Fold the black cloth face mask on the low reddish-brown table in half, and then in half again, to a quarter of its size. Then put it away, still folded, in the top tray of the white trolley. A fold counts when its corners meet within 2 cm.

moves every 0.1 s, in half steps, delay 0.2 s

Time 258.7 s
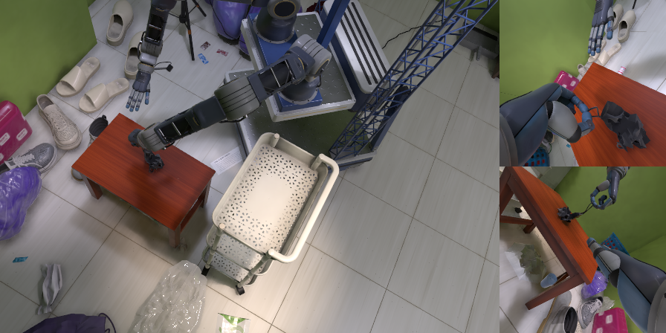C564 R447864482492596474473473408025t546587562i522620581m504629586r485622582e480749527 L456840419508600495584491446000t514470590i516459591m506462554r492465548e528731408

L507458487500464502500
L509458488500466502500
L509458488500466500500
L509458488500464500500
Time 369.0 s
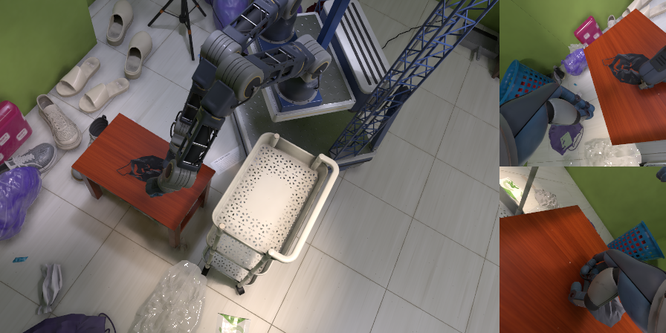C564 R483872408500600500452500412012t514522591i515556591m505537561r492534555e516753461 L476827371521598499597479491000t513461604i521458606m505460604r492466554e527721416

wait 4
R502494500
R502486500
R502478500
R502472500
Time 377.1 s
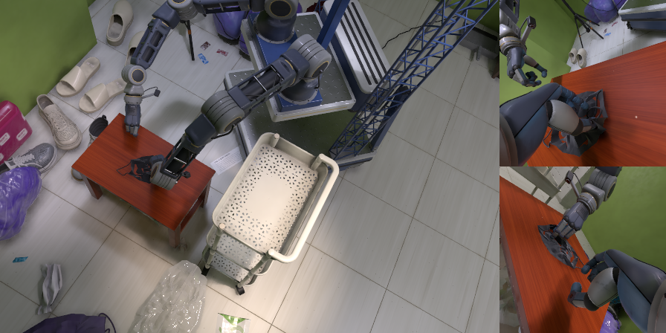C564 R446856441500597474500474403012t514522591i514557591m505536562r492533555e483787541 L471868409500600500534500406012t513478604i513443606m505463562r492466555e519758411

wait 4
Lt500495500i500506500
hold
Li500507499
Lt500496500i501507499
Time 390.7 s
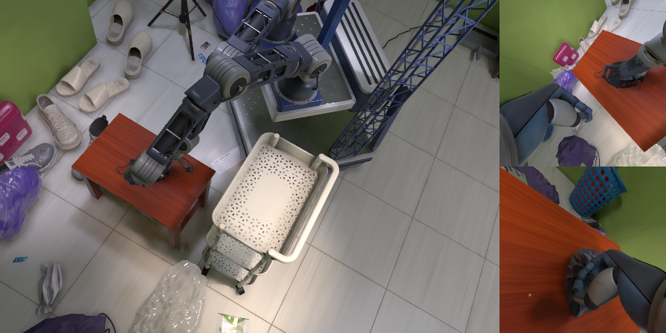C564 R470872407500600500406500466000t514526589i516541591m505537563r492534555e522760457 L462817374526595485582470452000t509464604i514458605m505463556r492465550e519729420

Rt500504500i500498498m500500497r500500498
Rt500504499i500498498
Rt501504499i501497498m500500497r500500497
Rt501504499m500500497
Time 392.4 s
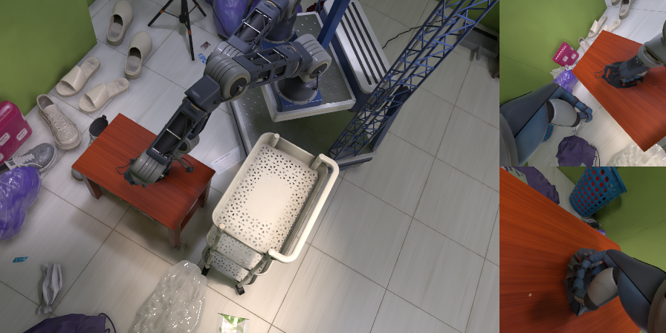C564 R470872407500600500406500466000t515529589i518539590m505537554r492536548e522760457 L462817374526595485582470452000t509464604i514458605m505463556r492465550e519729420

R502490500t500504499e509492496
R504486499500496502500i499497498e512490493
R506482499500484502500
R509482504500478500500t500504499
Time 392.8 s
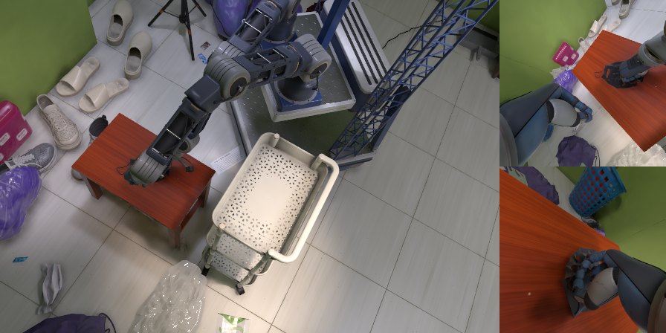C564 R471871407500600500406500465000t515529590i519539590m505537554r492536548e524758456 L462817374526595485582470452000t509464604i514458605m505463556r492465550e519729420

R510486502500480500500
R508490502500484500500
hold
hold
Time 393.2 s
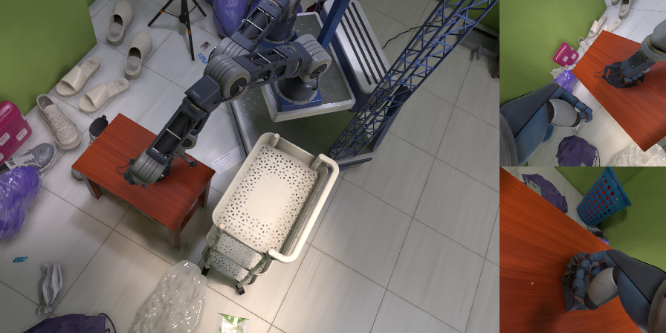C564 R472868408500600500412500452000t515529590i519539590m505537554r492536548e523753457 L462816374526595485582470452000t509464604i514458605m505463556r492465550e519729420

hold
hold
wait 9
R503496503498490500500
R505494503498480500500
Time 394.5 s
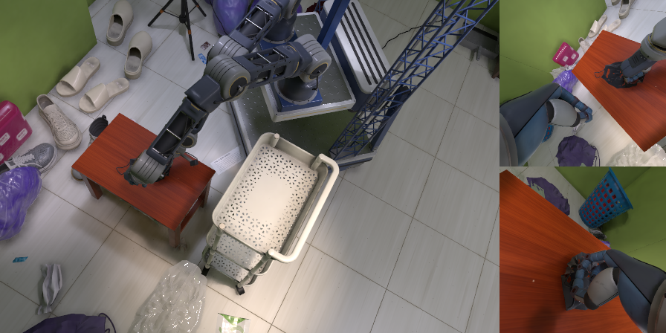C564 R473868408500600500413500451000t515529590i519539590m505537554r492536548e522753457 L462817374526595485582470452000t509464604i514458605m505463556r492465550e519729420

R505490503500474500500
R508490500500468500500
R508490502500464500500
R509490504500464500500
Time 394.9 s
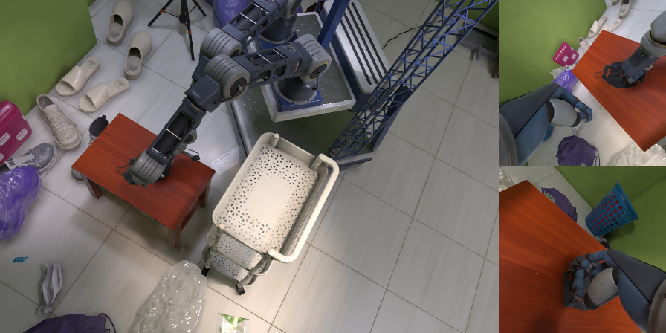C564 R474867408500600500424500435000t515529590i519539590m505537554r492536548e514751464 L462817374526595485582470452000t509464604i514458605m505463556r492465550e519729420

R510490502498466500500
R510490502498466500500
R510492502500466500500
R510492502500464500500
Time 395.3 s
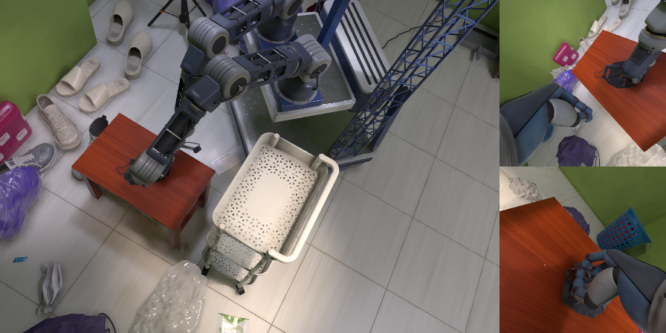C564 R476865408500600500444500417000t515529590i519539590m505537554r492536548e504750473 L462817374526595485582470452000t509464604i514458605m505463556r492465550e519729420

R510494502499464498500
R512494503499466498500
R514496503500466500500
R516496502500466500500
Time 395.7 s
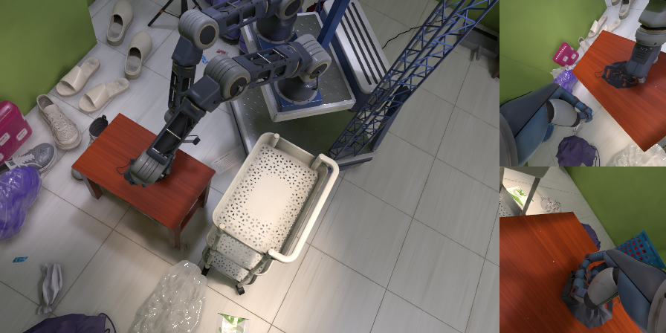C564 R478864409500600500468500405000t515529590i519539590m505537554r492536548e497752481 L462817374526595485582470452000t509464604i514458605m505463556r492465550e519729420

R516498502500466500500
R516500502500466500500
R518500502498464500500
R518502502498464500500
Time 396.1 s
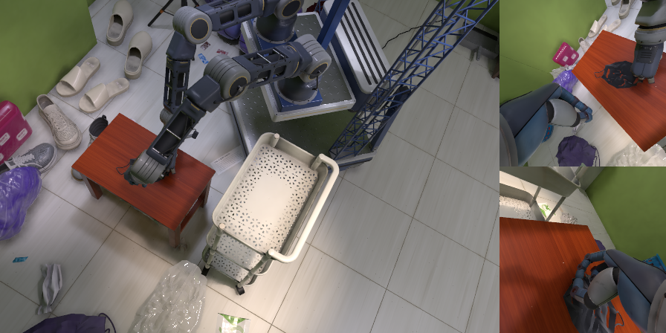C564 R482864409500600500494500400000t515529590i519539590m505537554r492536548e492756487 L462817374526595485582470452000t509464604i514458605m505463556r492465550e519729420

R516502502500466500500t500504498
R516502502500466500500
R518504502500466500500
R520508503500466500500
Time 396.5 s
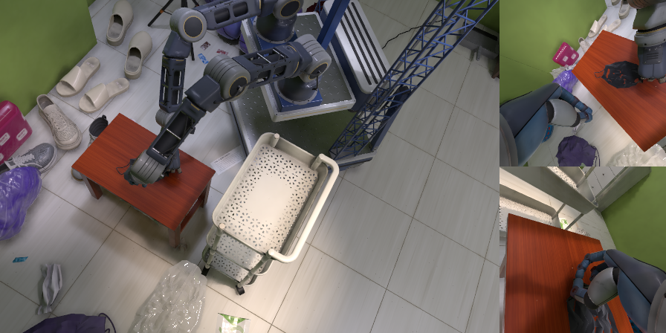C564 R485865409500600499521499402000t515529590i519539590m505537554r492536548e489762492 L462816374526595485582470452000t509464604i514458605m505463556r492465550e519729420

R520510501500466500500
R520512501500466500500
R520512501500466500500
R520514501500466500500
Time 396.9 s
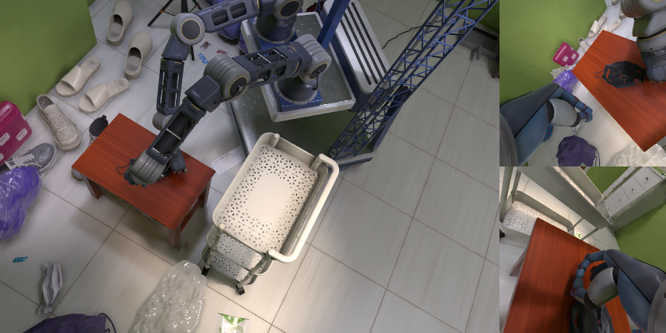C564 R489867410500600500545500411000t515529590i519539590m505537554r492536548e489770493 L462816374526595485582470452000t509464604i514458605m505463556r492465550e519729420

R516512502500472500500
R512506501500480500500
R506502501
hold
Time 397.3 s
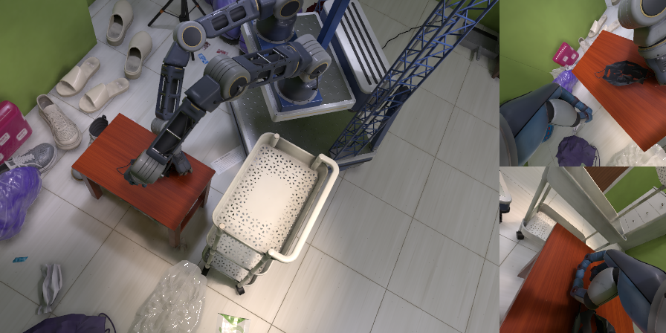C564 R493870410500600500563500423000t515529590i519539590m505537554r492536548e491775491 L462817374526595485582470452000t509464604i514458605m505463556r492465550e519729420

R502498500500500500500
hold
hold
hold
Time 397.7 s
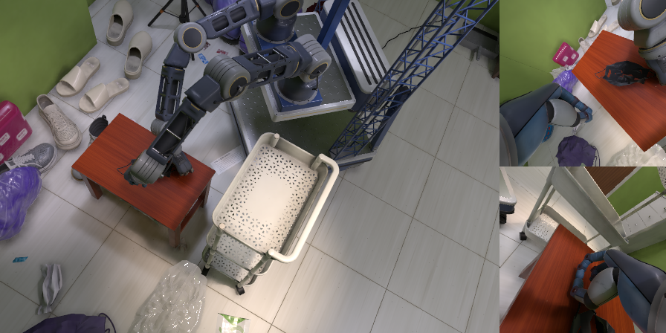C564 R493870410500600500564500423000t515529590i519539590m505537554r492536548e491776491 L462817374526595485582470452000t509464604i514458605m505463556r492465550e519729420

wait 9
R498500500
R496502499
R496506499
R496506499
R496504499
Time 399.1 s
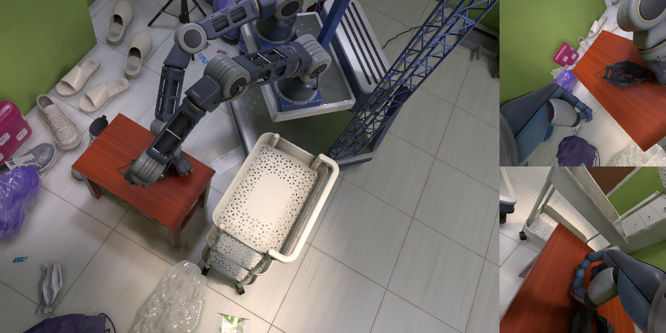C564 R492871410500600500564500423000t515529590i519539590m505537554r492536548e492777491 L462816374526595485582470452000t509464604i514458605m505463556r492465550e519729420

R496504499
Ri498496498
hold
hold
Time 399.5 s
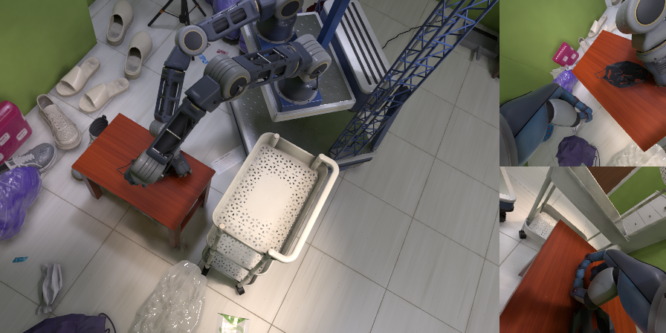C564 R492872409500600500564500423000t515529590i519539591m505537554r492536548e493778490 L462817374526595485582470452000t509464604i514458605m505463556r492465550e519729420

hold
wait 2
Rt500502499i498500499m500500502r500500501
Rt500498500i497508501m500500505r500499504
Rt500495500i497514501m500501506r500499505
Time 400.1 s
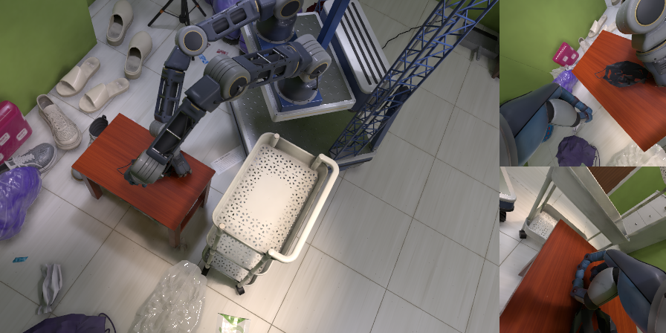C564 R492872409500600500564500423000t515529590i518539591m505537554r492536549e493778490 L462817374526595485582470452000t509464604i514458605m505463556r492465550e519729420

Ri498514501m500500505r500499505
Ri498508500m500500504r500499504
hold
Ri499501500
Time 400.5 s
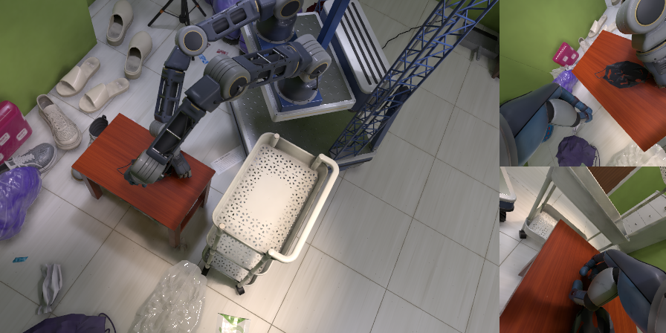C564 R492872409500600500564500423008t515525590i515554591m505537561r492534555e493778490 L462816374526595485582470452000t509464604i514458605m505463556r492465550e519729420

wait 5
R502492500
R502486500
R504482501
R504478501500502502500
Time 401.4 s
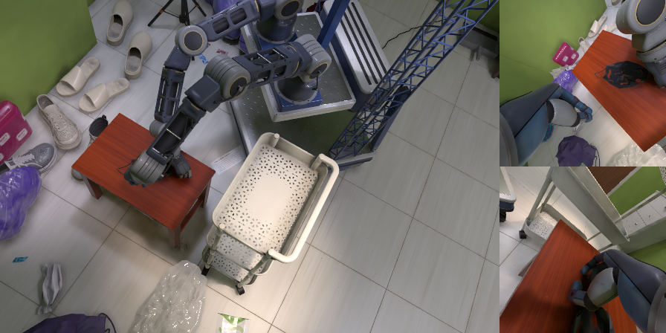C564 R492871409500600500564500423009t515524590i515554591m506537562r492534556e492777490 L462817374526595485582470452000t509464604i514458605m505463556r492465550e519729420

R502470500502504500500
R500462500502508500500
R496450499500516500500
R488442499498524500500
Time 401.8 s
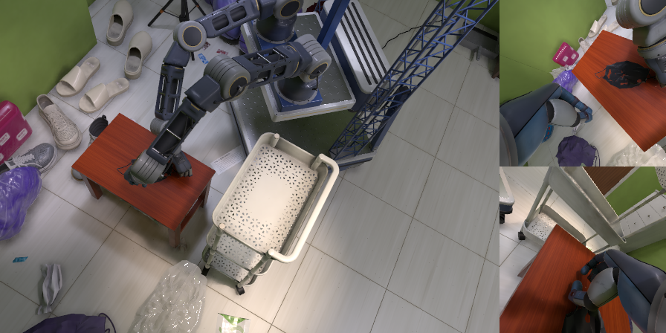C564 R492866409500600501562501422009t515524590i515554591m506537562r492534556e491770491 L462817374526595485582470452000t509464604i514458605m505463556r492465550e519729420

R476444496500530500500
R467452492500532500500
R453464489500534500500
R446472487500536500500
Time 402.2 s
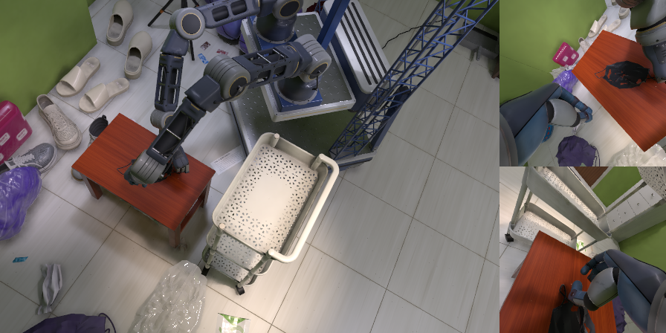C564 R488855408500600500546500411009t515524590i515554591m506537562r492534556e489758493 L462817374526595485582470452000t509464604i514458605m505463556r492465550e519729420

R442476486500536500500
R444476486500534500500
R453482489500528502500
R469486493500520502500
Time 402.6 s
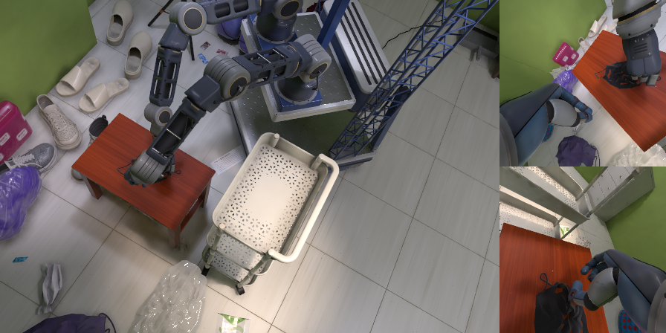C564 R476849405500600501521500402009t515524590i515554591m506537562r492534556e490754492 L462817374526595485582470452000t509464604i514458605m505463556r492465550e519729420

R484490496
R496496501500504500500
hold
hold
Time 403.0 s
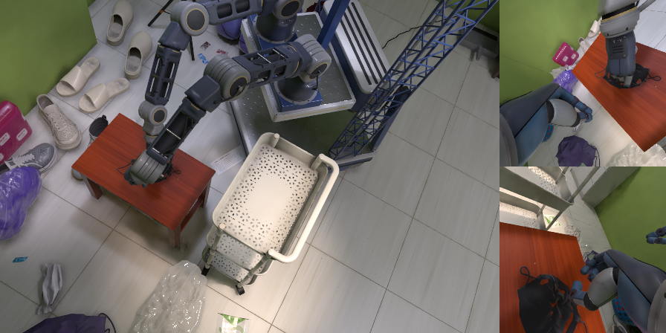C564 R470846404500600500508500400009t515524590i515554591m506537562r492534556e491752490 L462816374526595485582470452000t509464604i514458605m505463556r492465550e519729420

hold
hold
hold
hold
hold
hold
R500498500
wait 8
R495512495500506500500t500498500i500502500
R486530490500512500500
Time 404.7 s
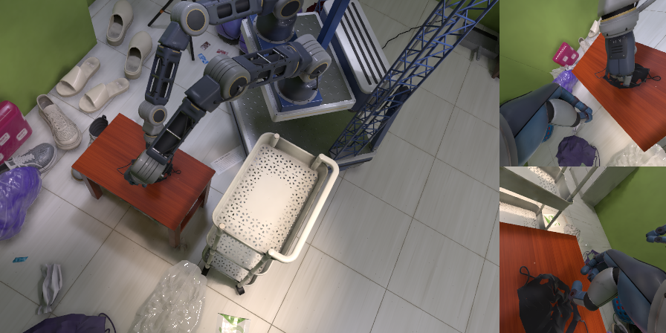C564 R470847404500600500508500400009t515524590i515554591m506537562r492534556e491752490 L462817374526595485582470452000t509464604i514458605m505463556r492465550e519729420

R479546485498518500500
R474554481498522501500
R472558481500524502500
R474556481500524500500
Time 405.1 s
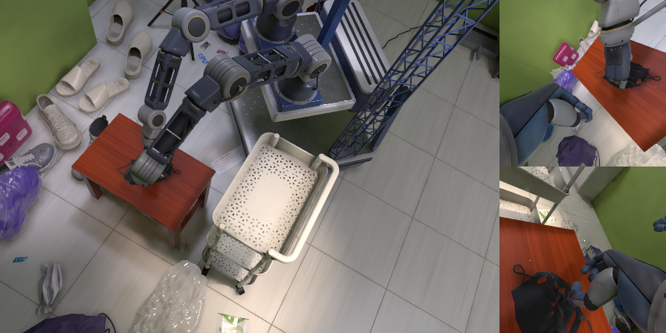C564 R467855401500600500497500400011t515523590i515556592m506537562r492534556e493762486 L462817374526595485582470452000t509464604i514458605m505463556r492465550e519729420

R479552485500520500500
R486544488500514502500
R493532494498508501500
R496524499
